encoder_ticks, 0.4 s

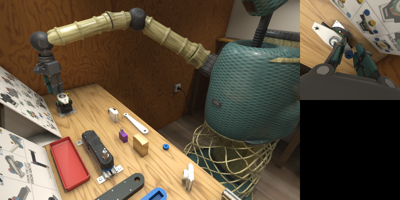R joints 123 26 33 60 -43 -76 -29, 953 -356 115, 0 -1 -100, 66 -75 1, 31. Torso joints 455. Base. Camera 814 501 485, -37 -79 -49, -92 40 4
3452,2339,2422,2730,1556,1186,1722,31,455,0,0,2048

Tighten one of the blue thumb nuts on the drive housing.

3488,2387,2411,2801,1533,1202,1732,29,455,0,0,2048
